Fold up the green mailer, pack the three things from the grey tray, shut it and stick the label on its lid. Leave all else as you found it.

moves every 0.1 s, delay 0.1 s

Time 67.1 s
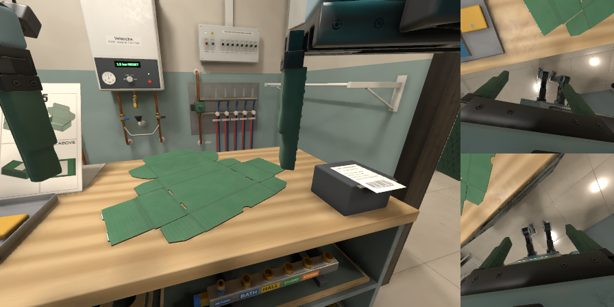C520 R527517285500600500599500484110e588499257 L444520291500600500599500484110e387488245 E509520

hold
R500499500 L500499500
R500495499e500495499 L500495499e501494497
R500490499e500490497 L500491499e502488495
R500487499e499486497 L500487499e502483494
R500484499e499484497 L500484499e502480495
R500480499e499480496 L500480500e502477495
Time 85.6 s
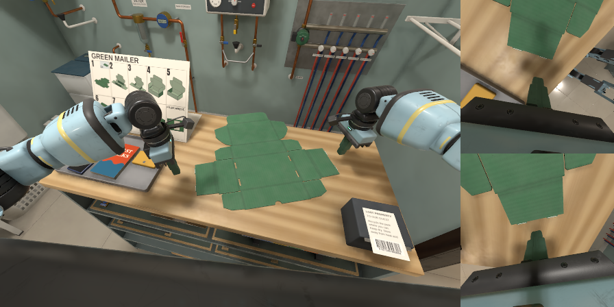C549 R599629363500600500482500598000e608560288 L460618335513599493523490403000e390572295 E506549

L508494509503503506500e511486513
L506494508503503505500e510486511
L505495507503503504500e508488509
L504495506503502504500e508490508
L503495505502501504500e506492506
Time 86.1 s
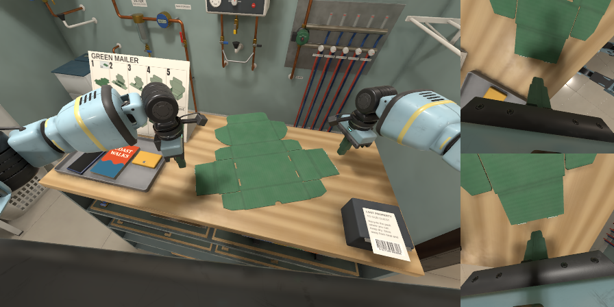C549 R599629363500600500482500598000e608560288 L464615339503600498519498402000e395565301 E506549

L502496504502501503500e505493504
L501498502e503495503
L500499501
hold
L500499501
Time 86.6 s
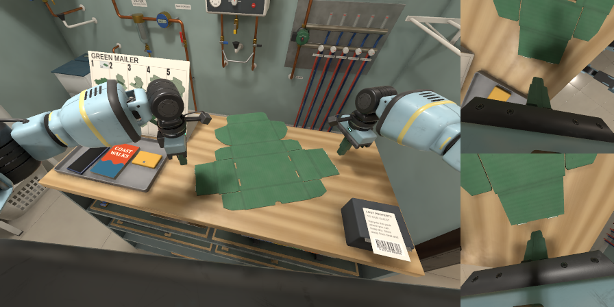C549 R599629363500600500482500598000e608560288 L464614340500600500518500402000e397563302 E506549

hold
hold
R500517502 L501515499500501501500
R500530504500501500500 L501530499
R500525503 L500536500
R501506502501500500500 L499533501
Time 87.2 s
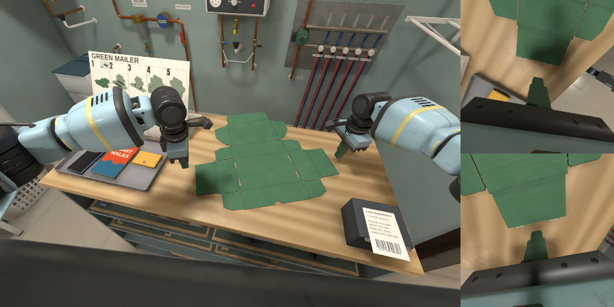C549 R599637364500600499483501599000e604564289 L464624340500600500517500401000e398568301 E506549

L500535499
R500501499 L501536499
R499505501 L502527500
R497509501 L503517500
R494507499 L506508501
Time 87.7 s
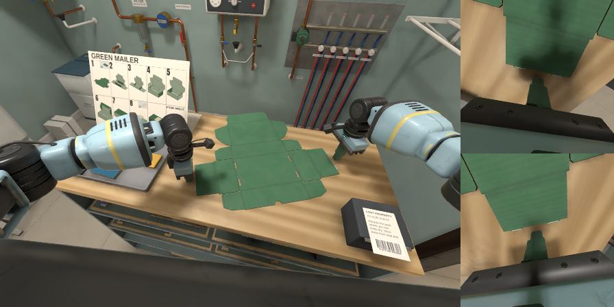C549 R598638364500600500483500598000e603566289 L465639340499600500517500401000e400575300 E506549

R491503498 L510506502
R491502499 L513506502
R493501500 L512505502
R494499500499500502500 L510503501500500498500
R493497500499500505500 L511500502501500495500
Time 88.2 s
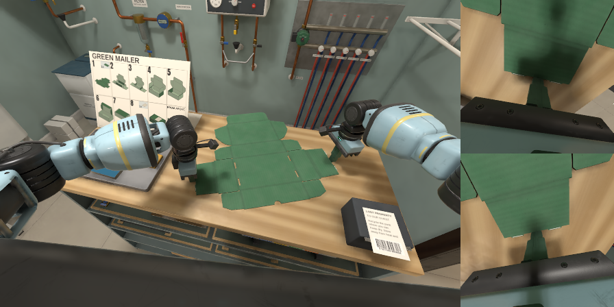C549 R596639363500600500483500599000e604566289 L467639341499600500518500402000e403575302 E506549

R492494500499499508500 L510498502502501491500e494499497
R490493499499499510500 L510495502502501489500
R487496494499501508500 L506494505502503492500
R484500487499504504500 L500495508501505495500
R481500480500506503500 L494496512501508497500
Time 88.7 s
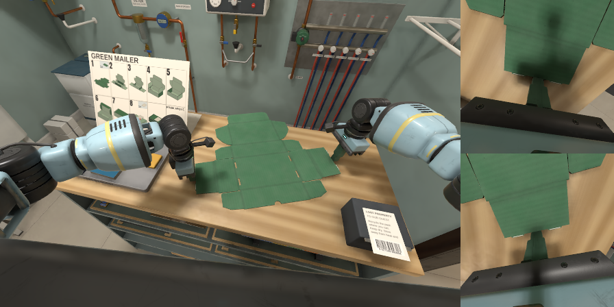C549 R596637361492600499486500599000e608566286 L467638342507600501515500401000e398574300 E506549

R478500474500508503500e526498481 L491497515501510497500
R480500471500510502500e524497481 L488498517500511498500
R485500471499511501500e522498481 L483498517500510499500
R484500470499511501500e520498482 L484498517500510500500
R484500469499510501500e518499482 L485500516500510500500
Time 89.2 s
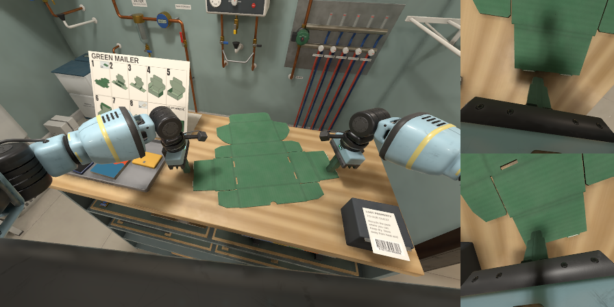C549 R586637347490600501503500600000e620565276 L460637351510600500497500400000e397572300 E506549

R483497471500510501500e515498483 L486498516500511500500
R481499472500510501500 L487500515500510500500
R484501477499508500500 L490502512500508500500
R488499484500506501500 L493501509500506499500
R493498493501503505500 L497499504499503495500
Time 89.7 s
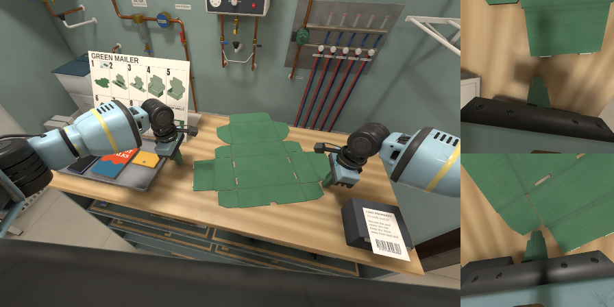C549 R576637332489599503521499598000e626565269 L453637359510599497478500402000e399571301 E506549

R497497498502501509500 L501498500498500492500
R497496501502500509500 L503497499498500492500
R496494502501500507500 L505495499499500493500
R492494502500500504500 L507494499499500496500
R489494503 L510493498
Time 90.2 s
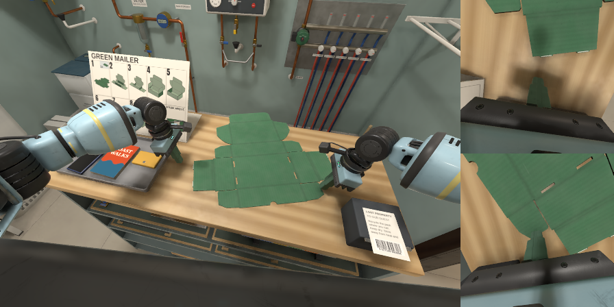C549 R574634332477597505522500597000e628565266 L455635359523597495478500403000e397572300 E506549

R483491504 L516491497
R479489505500500498500 L520489496501500502500
R476487505499500495500 L523486494501500504500
R478486505499499494500 L522485494501500506500
R498489501499500495500e495490509 L503488500501500506500e505489506
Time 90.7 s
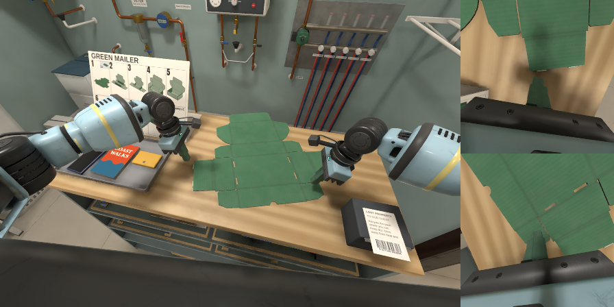C549 R564629334481598504522500598000e622564274 L464629356519598496478500403000e402570303 E506549

R521493495498500495500 L480493506501500506500e493489500
R534490492498500492500 L466490509502500507500e488488497
R534487495498500491500 L467486511502500509500
R518489517498500493500 L490488522502500507500
R501496540499500496500 L515497534501500504500
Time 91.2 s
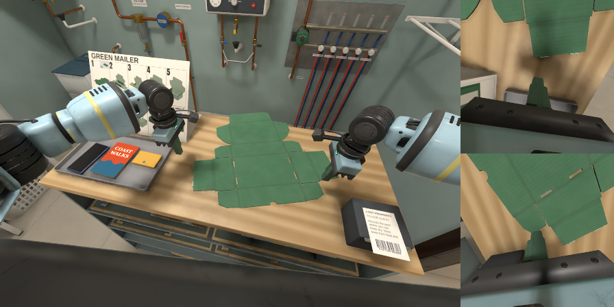C549 R576622336495600501522500598000e625558274 L454622363505600499478500402000e402564306 E506549

R491498551499500497500 L528501539500500503500
R489499548 L529503536
R484510535500500498500 L529515527501500502500
R480526519501500497500 L528529516502500503500
R484525508 L520526507
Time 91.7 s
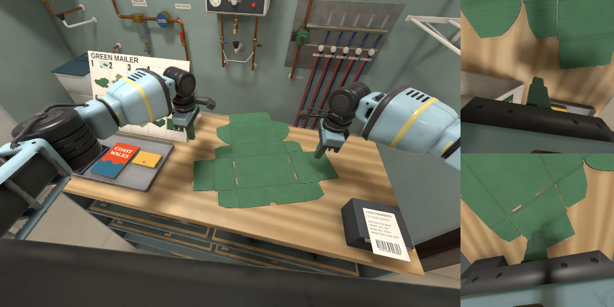C549 R569627356500600500522500598000e606561289 L469629379500600499478499402000e431564313 E506549

L508511503
L501501501
R499501499500500500500
R500502500
hold
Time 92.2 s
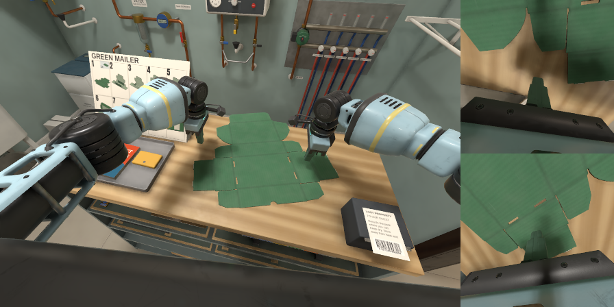C549 R567630357500600500522500598000e604563290 L471631379499600500478500403000e435566313 E506549

hold
hold
R512498501500496500500 L497497487500496500500
R525497503500492500500e510494496 L494494474500492500500e458501496
R532496504500491500500 L491493466500491500500e453500493
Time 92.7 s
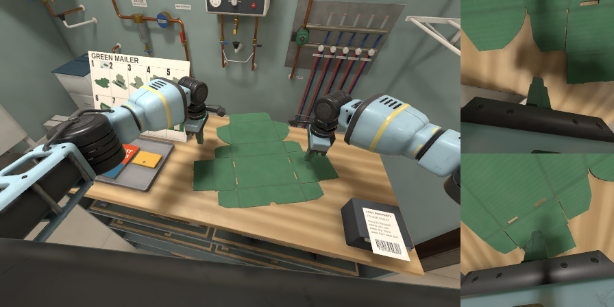C549 R571629357500600500518500598000e606562289 L470631376499600500482500402000e425566311 E506549

R535497504500490500500 L491495461500490499500e456502490
R536501504500490500500 L491498459499489499500e459504488
R535505504500489500500 L490502458499489500500
R533508503500489500500 L490506459499489500500
R533507504500489500500 L491507460499489499500
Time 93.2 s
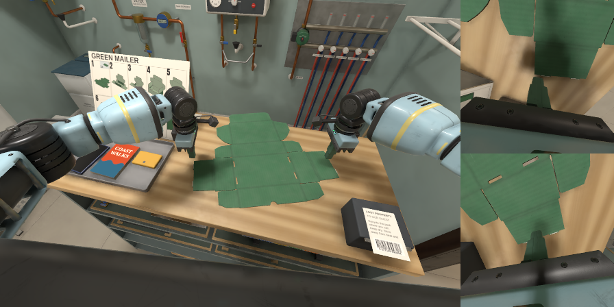C549 R591630359500600500496500600000e610561286 L464630352500600501503501400000e404568305 E506549

R525513502500492500500 L494512468499492499500
R509520501 L500519485499496500500
R500522501 L503521498
R497518501 L504517501
R497511501 L503511500
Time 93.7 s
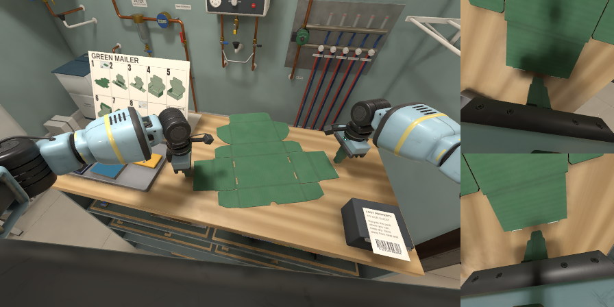C549 R597638360500600500489500599000e608566286 L464638345500600500511500401000e401573301 E506549

R498506499 L501506499
R496506499 L502503500
R493507499 L505503500
R490507499 L507504500
R488507498499499501500 L509504501
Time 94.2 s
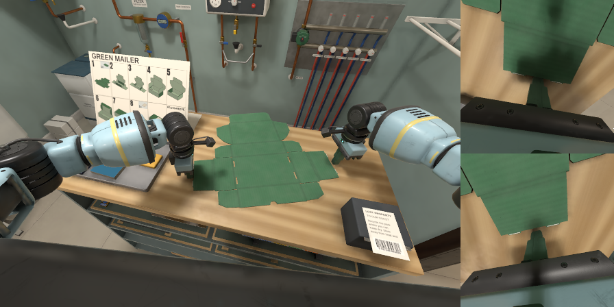C549 R597639361501600501490499600000e608566287 L465639345499600500511500401000e402574303 E506549

R486507498 L508504501
R487507499 L507503500
R487507499
hold
hold
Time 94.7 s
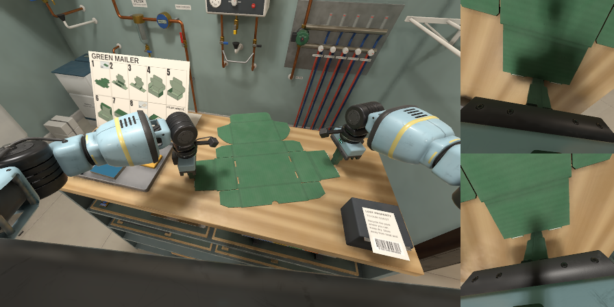C549 R596639361502600501490500599000e608566287 L466639345498600500511500401000e404574303 E506549

R486506499499499504500 L507502501500500497500
R486504499 L507501501500500496500
R485503499499499505500 L508500501501501496500
R485501499499499506500 L508498501501501495500
R485500499499499507500 L508496501501501494500
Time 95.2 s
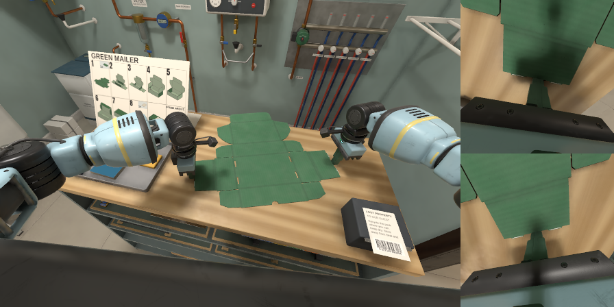C549 R596639360500600500490500600000e608566286 L466639344501600500512500401000e402574302 E506549

R486499499499499508500 L508495501501501493500
R487498500499499508500 L510494501501501492500
R487497500499499508500 L510494500501500492500e494497497
R486497500499499511500 L510494500502500490500
R486497500499499513500 L510495500502501487500
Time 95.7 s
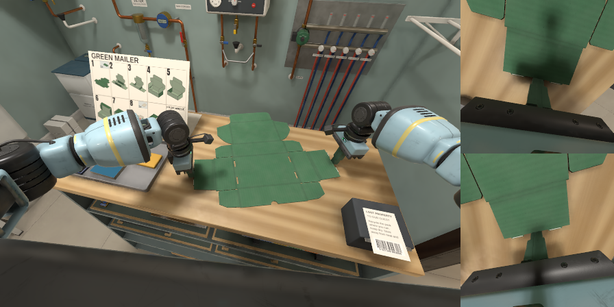C549 R595637360487599499490500600000e609566286 L466637345512599502512500401000e398573300 E506549

R487499500499499510500 L510497500501501490500
hold
hold
hold
R485500498500500504500 L509499502501502496500
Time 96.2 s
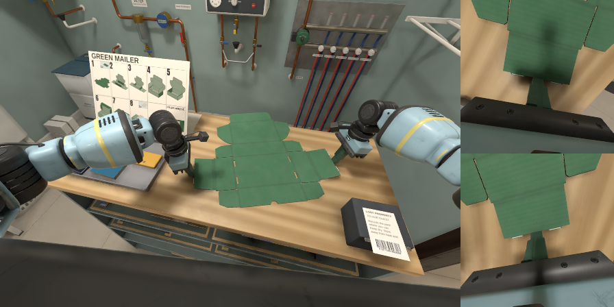C549 R595637360483599498490500599000e608567286 L466636345516599502512500401000e396573299 E506549

R483498495499501504500e506498497 L509498504501503495500
R480499490499502505500e510498493 L506498505500504495500
R477501486499504505500 L502499507500505496500
R475502481500505504500 L499500509500507496500
R473503476499506504500 L496501510500509496500
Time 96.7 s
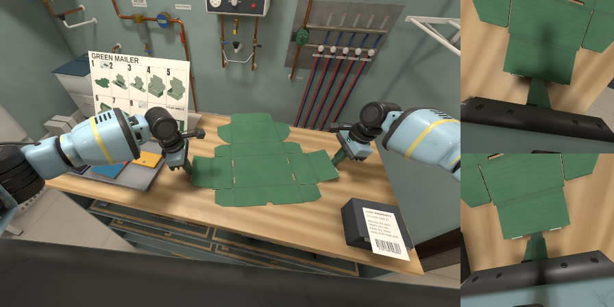C549 R591635355481598500497499600000e616566280 L463635348519598501504500400000e395573298 E506549

R470503473499508504500 L495500512501510497500
R468503473499509504500 L496499514501510497500
R467503473500509504500 L497500514500511496500
R467503474500508504500 L499501512499511496500
R468502475499507505500 L501502510499510497500
